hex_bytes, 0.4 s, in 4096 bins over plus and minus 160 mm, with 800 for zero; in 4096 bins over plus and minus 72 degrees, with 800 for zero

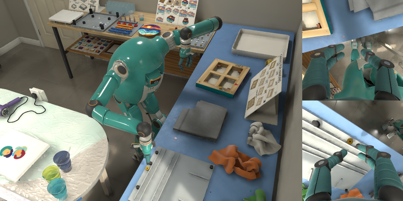R -94 1138 808, -1 100 1, -13 -1 99, 26, tips 0 -22 146, 12 21 147, -12 21 147. L 156 975 1393, 1 100 0, -69 1 -73, 40, tips 0 29 146, 12 -28 147, -12 -28 147. Base. Camera 2027, -4 67 74, 100 7 0

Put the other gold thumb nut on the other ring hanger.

86E7A78CA800800800CC3800800800800800800800800800800800800800800800AE0800800800800800800800800800800800800
